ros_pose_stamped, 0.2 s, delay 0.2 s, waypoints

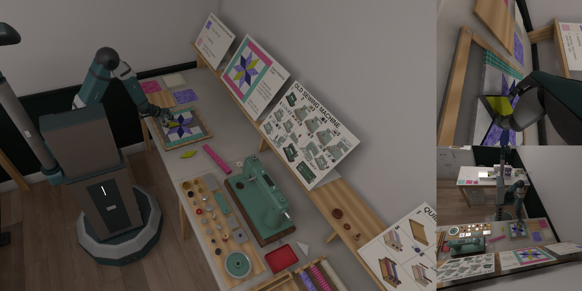R 151 -456 39, -35 -36 -87, 72 -69 0, 23, tips 15 20 125, 15 73 126, 7 44 68. Base. Camera -1041 -127 1247, 57 -32 -75, -42 -90 7
pose: {position: {x: 0.1508, y: -0.4561, z: 0.0394}, orientation: {x: 0.888, y: 0.380, z: -0.238, w: 0.101}}
gripper: {position: 0.0232}
thumb: {thumb_x: 0.0154, thumb_y: 0.0199, thumb_z: 0.1245}
index: {index_x: 0.0153, index_y: 0.0726, index_z: 0.1255}
middle: {middle_x: 0.0065, middle_y: 0.0436, middle_z: 0.0680}
base: {forward: 0.0000, left: 0.0000, turn_left: 0.000}

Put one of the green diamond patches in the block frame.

pose: {position: {x: 0.1513, y: -0.4561, z: 0.0350}, orientation: {x: 0.887, y: 0.386, z: -0.234, w: 0.101}}
gripper: {position: 0.0083}
thumb: {thumb_x: 0.0150, thumb_y: 0.0248, thumb_z: 0.1235}
index: {index_x: 0.0153, index_y: 0.0684, index_z: 0.1247}
middle: {middle_x: 0.0065, middle_y: 0.0436, middle_z: 0.0693}
base: {forward: 0.0006, left: 0.0000, turn_left: 0.000}
